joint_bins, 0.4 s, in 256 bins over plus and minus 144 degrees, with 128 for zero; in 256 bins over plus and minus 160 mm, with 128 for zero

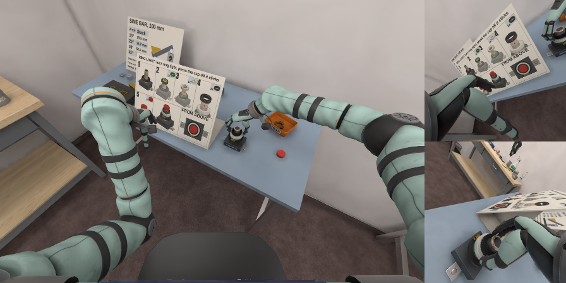R joints 68 43 -75 74 117 -52 -26, 543 -103 945, 0 -1 -100, 31 95 -1, 49, tips 12 9 104, 18 70 105, 3 71 106. L joints 28 -8 6 129 56 -156 62, 432 193 1064, 0 0 -100, -100 0 0, 81, tips 13 10 103, 18 -89 104, 3 -90 105. Torso joints 340. Base. Head 0 50. Camera 91 -1 1463, 61 0 -79, 0 -100 0

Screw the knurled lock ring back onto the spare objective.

129 119 134 111 143 104 104 155 128 128 128 128 128 128 128 128 128 128 128 128 128 128 128 128 255 128 128 128 128 128 128 128 128 128 128 128 128 128 128 128
